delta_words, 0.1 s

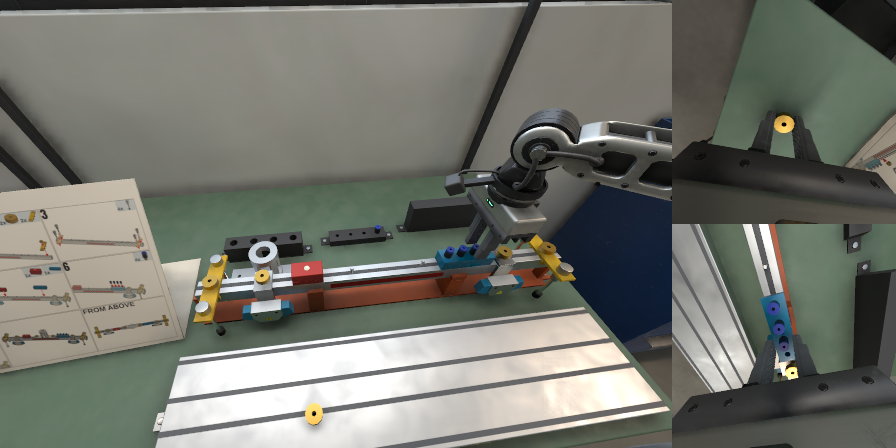R 258 367 302, 0 100 1, -12 -1 99, 25. L -577 492 -2, 0 100 0, -37 0 93, 25. Base. Head -7 46. Camera 505, 0 72 70, 100 0 0

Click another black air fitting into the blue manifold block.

R left 3 up 17 away 3 L right 0 close 24 B500500500
